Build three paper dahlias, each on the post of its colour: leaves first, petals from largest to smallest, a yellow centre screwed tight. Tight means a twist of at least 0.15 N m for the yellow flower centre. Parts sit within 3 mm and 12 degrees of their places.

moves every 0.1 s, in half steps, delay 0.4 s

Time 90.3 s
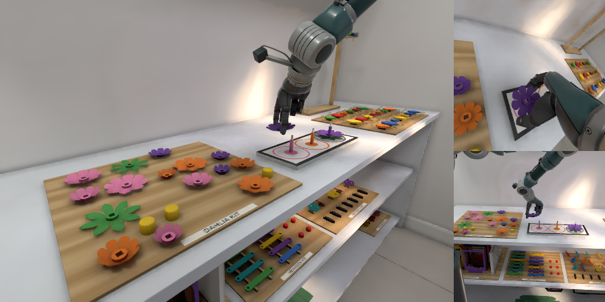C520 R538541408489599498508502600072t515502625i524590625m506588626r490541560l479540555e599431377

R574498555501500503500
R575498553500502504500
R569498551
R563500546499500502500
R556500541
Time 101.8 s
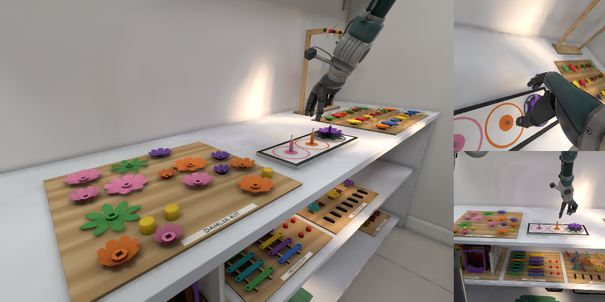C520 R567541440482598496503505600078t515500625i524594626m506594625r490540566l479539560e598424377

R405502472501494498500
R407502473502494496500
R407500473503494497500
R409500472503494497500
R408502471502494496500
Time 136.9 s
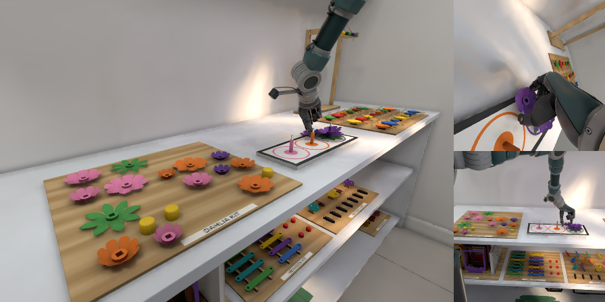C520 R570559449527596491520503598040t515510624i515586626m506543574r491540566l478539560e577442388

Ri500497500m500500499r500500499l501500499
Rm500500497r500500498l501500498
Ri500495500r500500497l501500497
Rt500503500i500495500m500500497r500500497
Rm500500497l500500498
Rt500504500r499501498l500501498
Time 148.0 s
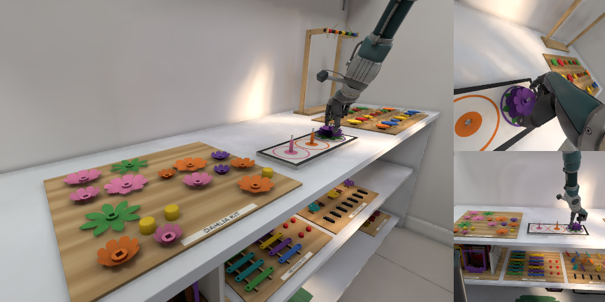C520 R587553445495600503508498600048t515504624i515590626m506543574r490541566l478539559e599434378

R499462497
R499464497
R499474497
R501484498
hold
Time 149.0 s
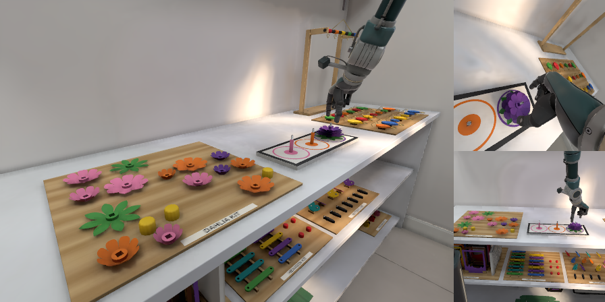C520 R587544445495600503509498600048t515504624i515590626m506543574r490541566l479539559e597425379

R473496486501494498500t500504500i500497500
R463494481500492500500t500504500
R455492478500490500500i500497500
R445494471500488500500i500497500
R435496469500486500500t500507500i500493500l500500499
R426498464501484498500t500501500i500500499l500499500
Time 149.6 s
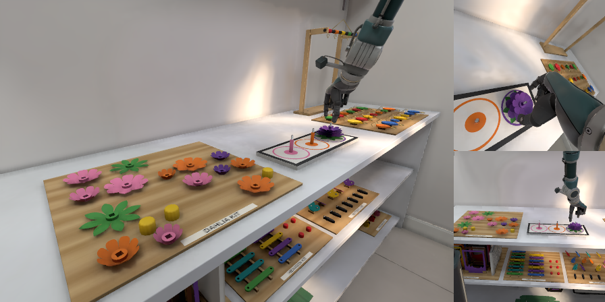C520 R583543443495600503506497600042t515508624i515587626m506543574r490541566l479539559e597424379

R417498460501482498500t500505500i500495500
R413500459500482500500t500497500i500502500l500500501e493514506
R413502459498482499500t500497500
R415502460499480497500
R413502459500480500500
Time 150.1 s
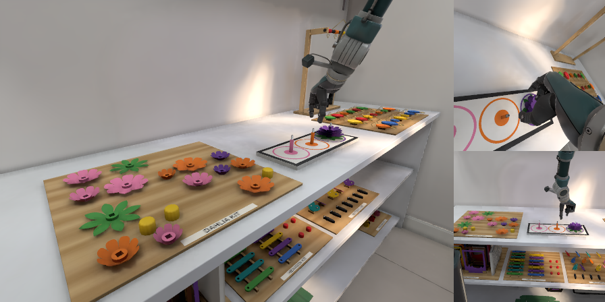C520 R568542437496600503494497600033t515514625i515581626m506543574r490541566l479539559e595422379

R414504457500482500500
R414506457500482500500
R416506458500482500500
R417508460501480498500
R415508460501480498500
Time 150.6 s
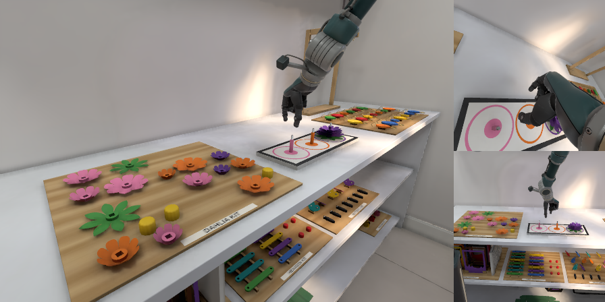C520 R542543425497600501475498597037t515511625i515583626m506543574r490541566l479539560e596431380

R415510460500482500500
R417512460500482500500
R420516459501482498500
R427520463501482498500
R436524467500484500500
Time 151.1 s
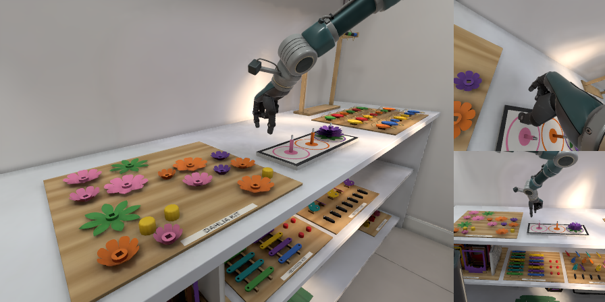C520 R522545416498600501460499592037t515511625i515583626m506543574r490541566l479539560e599450376

R447522472500488500500
R454520475500490500500
R463516481500490500500
R472512485500492500500
R483506488
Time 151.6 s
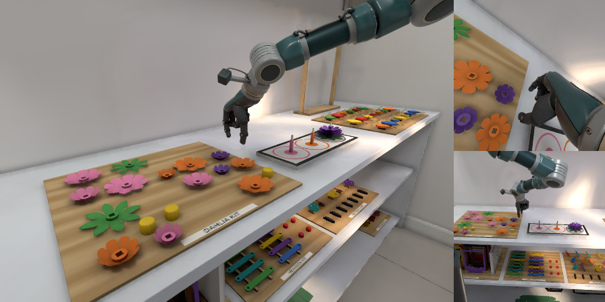C520 R500551406499600500445500584037t515511625i515583626m506543574r490541566l479539560e589474372

R491504491500498500500
R495500496
hold
hold
hold
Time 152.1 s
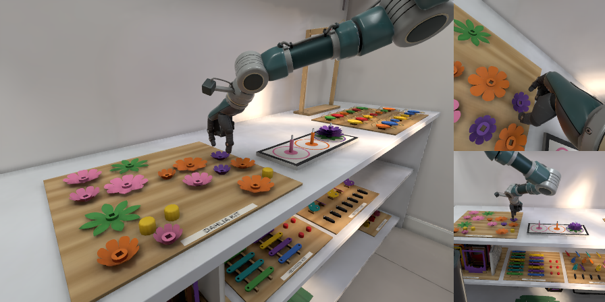C520 R492555403500600500440500580037t515511625i515583626m506543574r490541566l479539560e585479371

hold
R502498496
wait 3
R501502498
R503506499
R503508497
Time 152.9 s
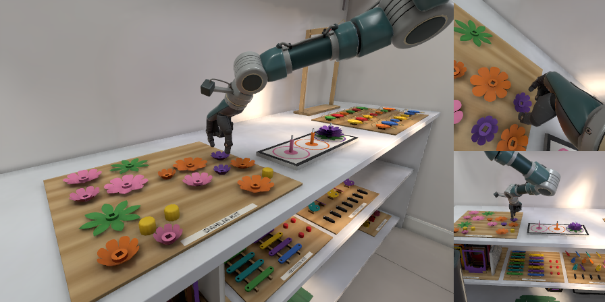C520 R491555402500600500440500580037t515511625i515583626m506543574r490541566l479539560e585479371

R503508497
R502508496
R502510496
R499510497
R499510497
R501508498
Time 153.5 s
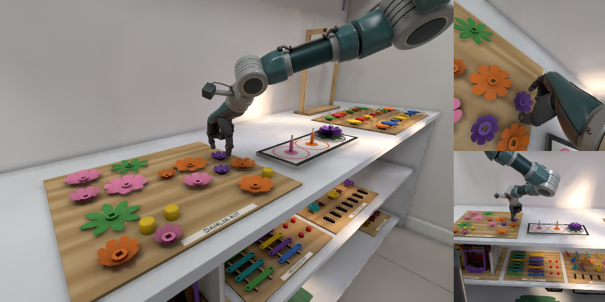C520 R492557402500600500440500580037t515511625i515583626m506543574r490541566l479539560e585480370

R502508496
R502506496
R501504498
R501502498
R499502497
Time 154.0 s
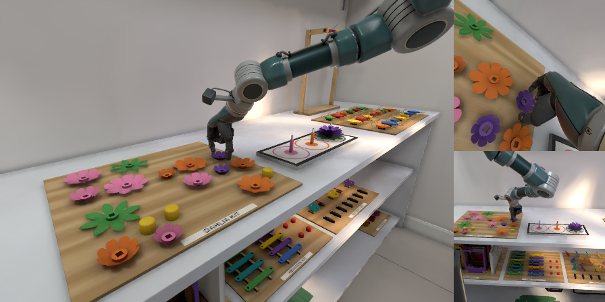C520 R492559402500600500440500580037t515511625i515583626m506543574r490541566l479539560e584482369

hold
hold
hold
Rt500505500i500496500
hold
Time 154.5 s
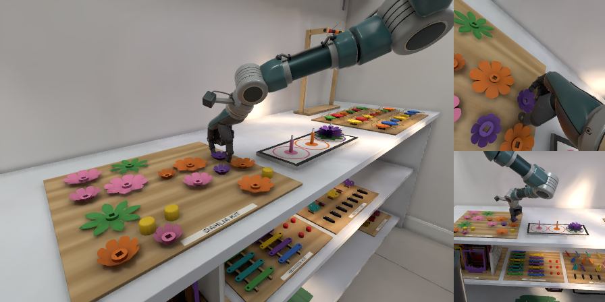C520 R492561402500600500440500580037t515511625i515583626m506543574r490541566l479539560e584483369

Rt500505500i500496500
Rt500504500i500495500
Rt500504500i500495500
Rt500500499i500498500
Rt500504499i500496499m500500499r500500499l500500498
Rm500500497r500500497
Rt501505500i501495499l501500497
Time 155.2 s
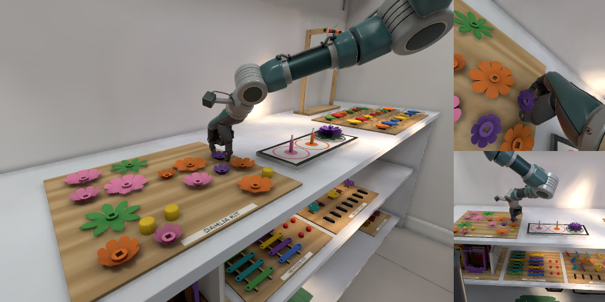C520 R492561402500600500440500580030t515516625i515578626m506543574r490541566l479539560e584483369

Rm500500497r500500497
Rm500500497l501501498
Rt500505500i500496500r500501498l500501498
hold
hold
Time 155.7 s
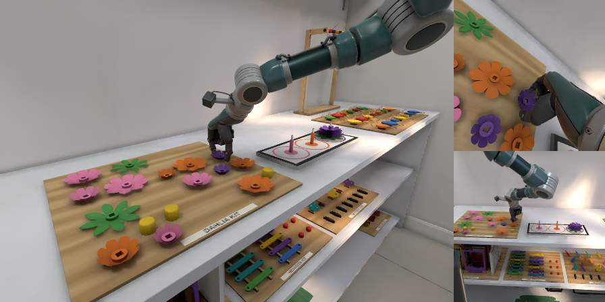C520 R492561402500600500440500580028t515517624i515576625m506543571r490541563l479539557e584483369

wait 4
R502498496
R502496496
R501494498
R499490497
R499482497
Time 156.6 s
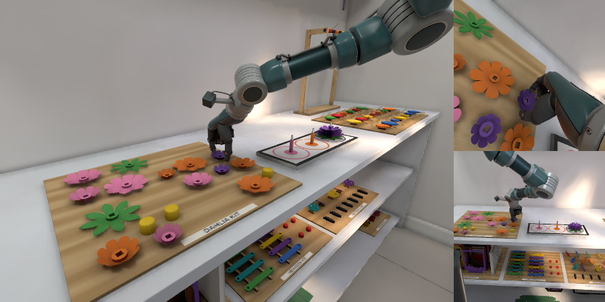C520 R492561402500600500440500580028t515517625i515576625m506543569r490541561l479540555e584482369

R501474498
R508466501500502500500e511472514
R517460506500504500500
R534454513500506500500
R550452520500506500500
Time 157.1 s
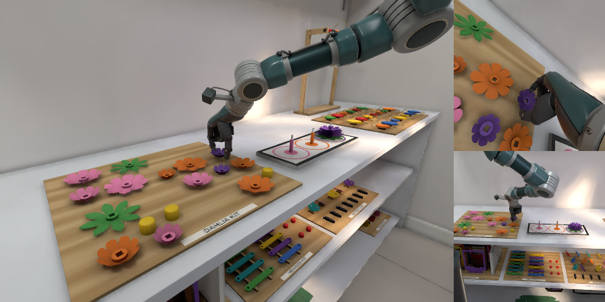C520 R492557402500600500440500580028t515517625i515576625m506543569r490541561l479540555e585481370

R565458527500508500500
R572466530500508500500
R577472533500508500500
R583478535500508500500
R585486536498508499500
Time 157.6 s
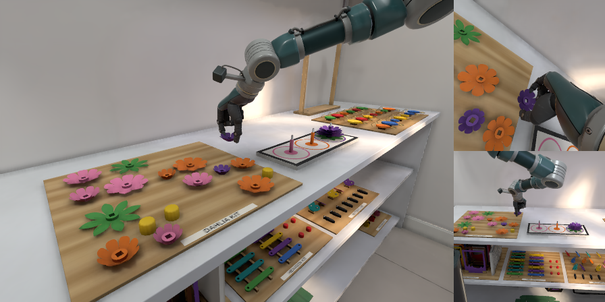C520 R500547406500600500443500582028t515517625i515576625m506543569r490541561l479540555e590471373

R586492539498508499500
R586496539500508500500
R587496537500508500500
R587498537500508500500
R587498537500510500500
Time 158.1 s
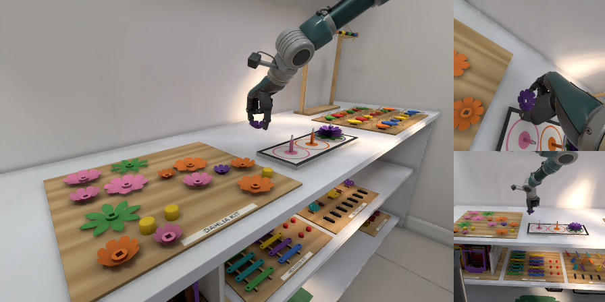C520 R522542416499600499450500587028t515517625i515576625m506543569r490541561l479540555e599445377

R589500536500510500500
R589500536500510500500
R587500537498510499500
R584498538498510499500
R582500537500508500500
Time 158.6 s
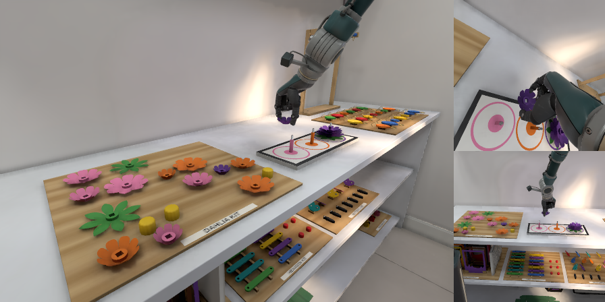C520 R547541427499600499457500590028t515517625i515576625m506543569r490541561l479540555e595424380

R577500533500508500500
R564502524500508500500
R548502520
R536502516500504500500
R529500513
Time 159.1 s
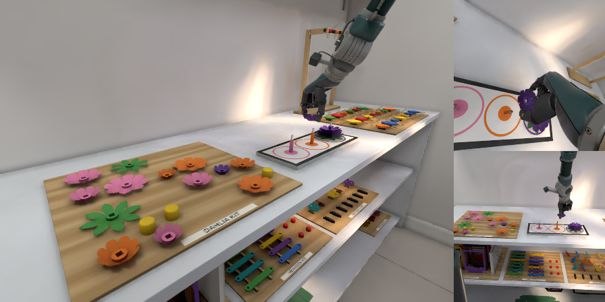C520 R568542437499600498464501593027t515517625i515576625m506543569r490541561l479540555e599423377

R523502508501504498500
R519500506
R519500506
R516500507502502501500
R518504508
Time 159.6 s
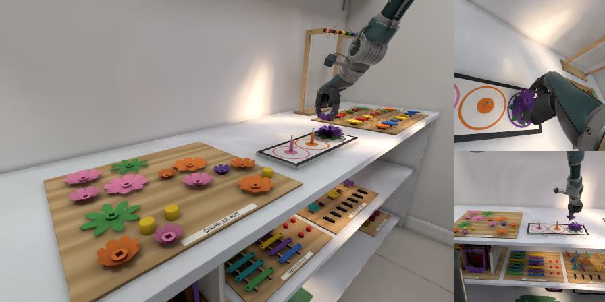C520 R581543442499600498469502595027t515517625i515576625m506543569r490541561l479540555e605428374

R514502504500502500500
R506500501
R502498496500502500500
hold
R498494495500500500500
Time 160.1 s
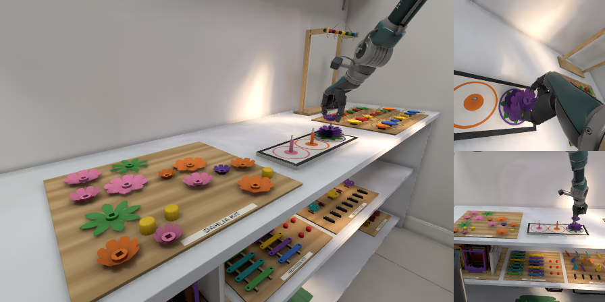C520 R587545445499600498470501596027t515517625i515576625m506543569r490541561l479540555e609434370

hold
hold
R495494496
hold
hold
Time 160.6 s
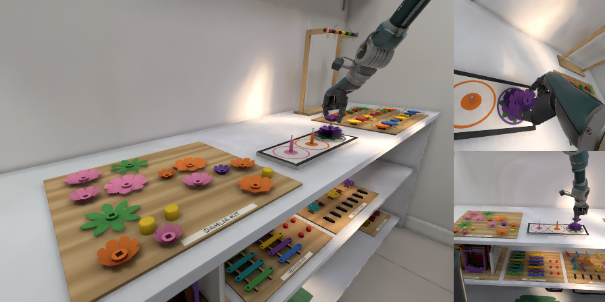C520 R587545445498600498471501596027t515517625i515576625m506543569r490541561l479540555e609435370

R494496495
R494496495500498500500
R494498495
R496498494
R496500494
R496502494
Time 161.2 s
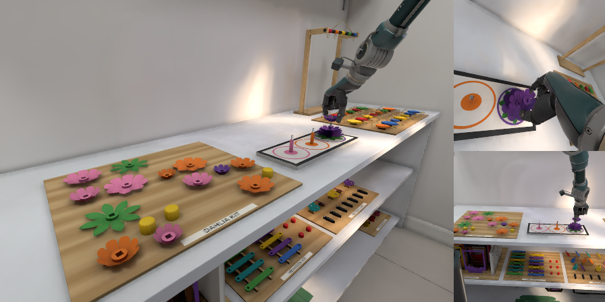C520 R587545445498600498470501595027t515517625i515576625m506543569r490541561l479540555e609435370

R495502496
R497502497e497510503
R497502497e493506506
R496502494e490502508
R496500494
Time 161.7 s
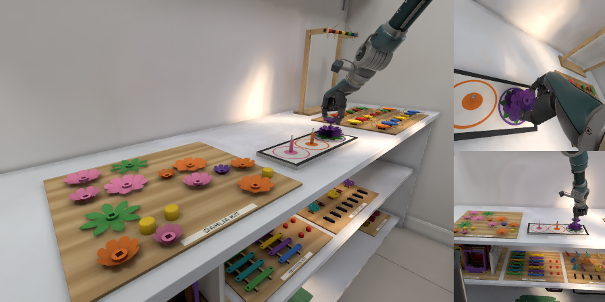C520 R587547445498600498470501595027t515517625i515576625m506543569r490541561l479540555e609436370

R499500497
Re490502507
hold
hold
hold
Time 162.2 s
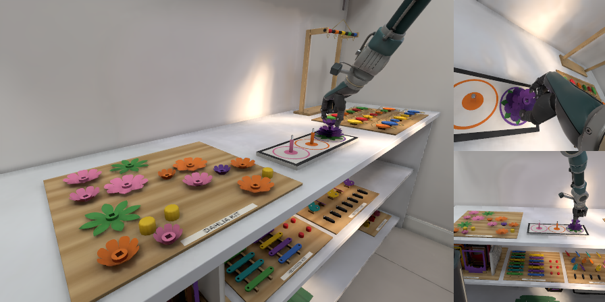C520 R586549445498600498470502595027t515518625i515576625m506543569r490541561l479540555e608437371

hold
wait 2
R498494495
R496492494
hold
hold
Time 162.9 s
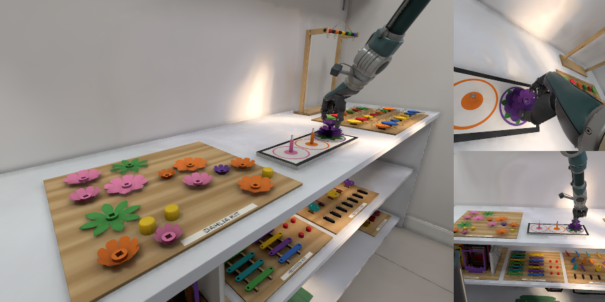C520 R587549445498600498470501595027t515518625i515576625m506543569r490541561l479540555e607437372

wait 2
R503494497
R503496497500498500500
hold
R498496499
R499498497
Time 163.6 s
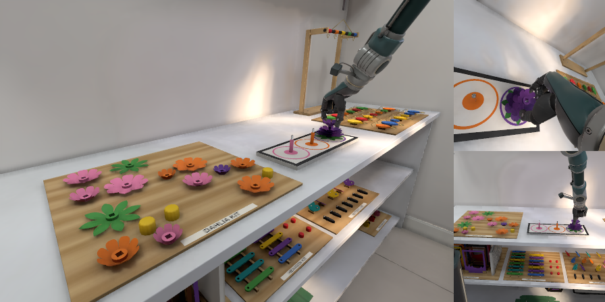C520 R586549445498600498470501595027t515518625i515576625m506543569r490541561l479540555e607436372

R499500497e486498511
hold
R499498497
R499500497
R499500497
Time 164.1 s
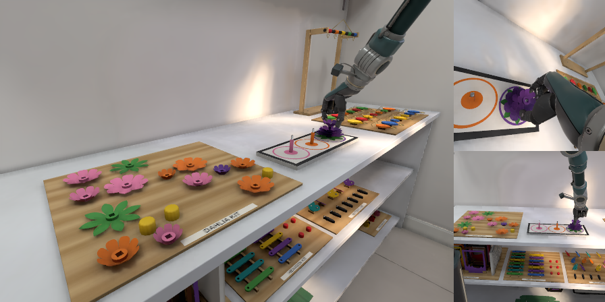C520 R587549445498600498469502595027t515518625i515576625m506543569r490541561l479540555e607437372

R499500497
R499502497
R499502497
R499500497
hold
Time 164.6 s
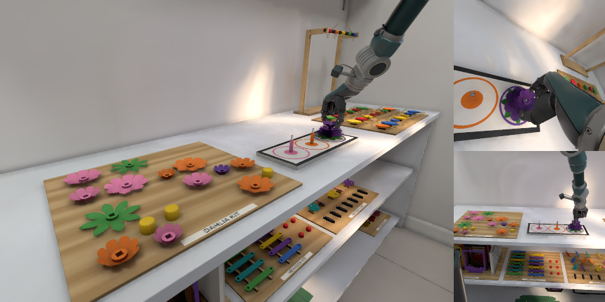C520 R587550445498600498469502595027t515518625i515576625m506543569r490541561l479540555e605437373

hold
hold
hold
hold
R499500497
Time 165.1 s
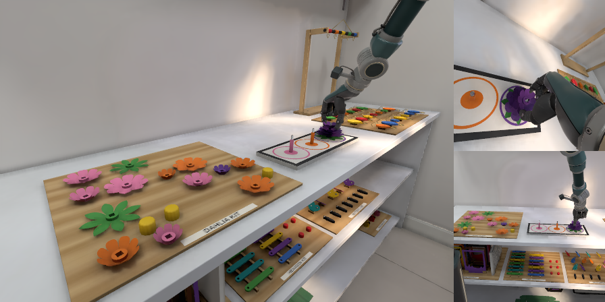C520 R587551445498600498469502595027t515517625i515576625m506543569r490541561l479540555e604437374

hold
R499498497
hold
hold
hold
hold
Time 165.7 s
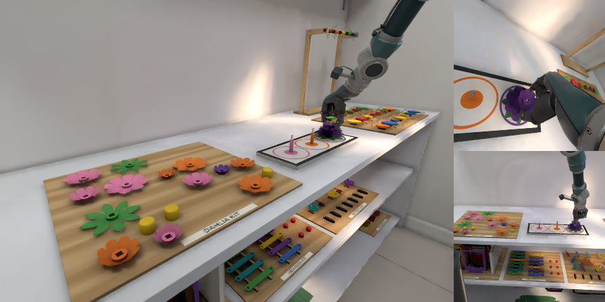C520 R587551445498600498469501595027t515517625i515575625m506543569r490541561l479540555e603437375

hold
Rt499503500i500498500
Rt500501500i500499500
Rt500499500i500501500
Rt500499500
Rt500498500i500502500
Rt500498500i500503500
Rt500497500i500504500
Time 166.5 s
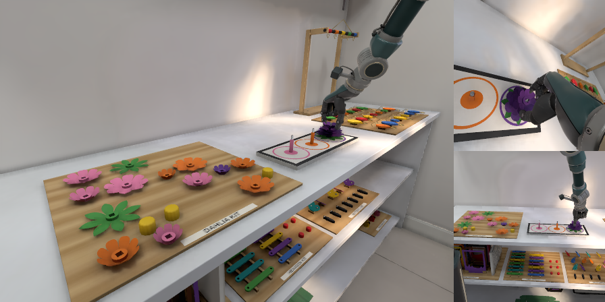C520 R587551445498600498469502595028t515516625i515576625m506543569r490541561l479540555e603436375

Rt500497500i500504500
Ri500504500
Ri500503500
Ri500501500m500500502r500500501l500500501
R500496496t500501500m500500503r500499503l500499502
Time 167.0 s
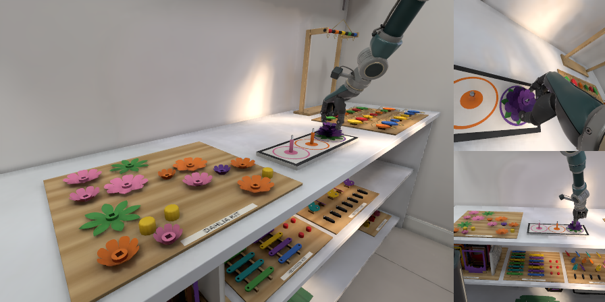C520 R587551445498600498469501595033t515513625i515579625m506543569r490541561l479540555e604436375

Ri500499500m500500504l500499503
Rm500500503r500499503
Rm500500503l500500502
Rr500500502
R499496497
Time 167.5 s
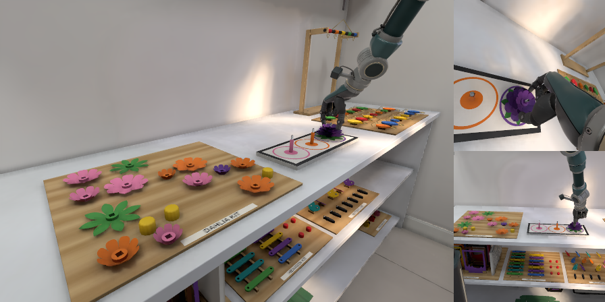C520 R587551445498600498469501595035t515513625i515581625m506543571r490541563l478540557e604436375

R499494497
R500490496l501500501
R500486496
R500482496
R498478495
R498478495
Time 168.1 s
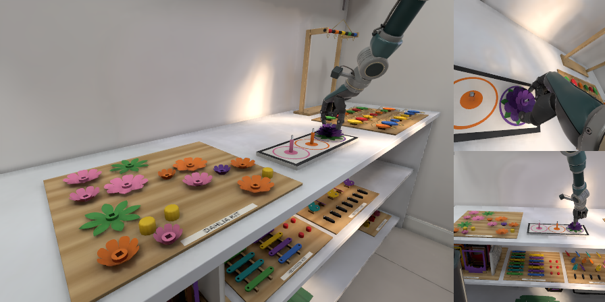C520 R587550445498600498469501595034t515513625i515580625m506543574r490540566l478539559e604436374

R499478497
R498482499
R499488497
hold
R499496497
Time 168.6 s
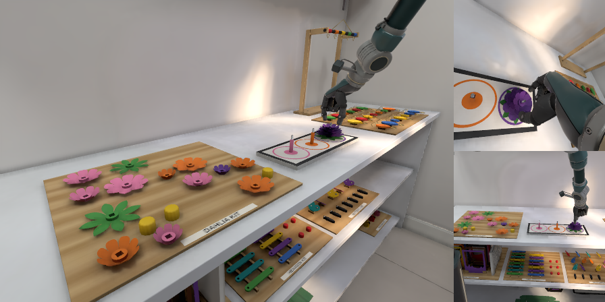C520 R587545445498600498469501595034t515513625i515580625m506543574r490540566l479539560e606432373

hold
hold
hold
hold
R496498494t500504500i500496500
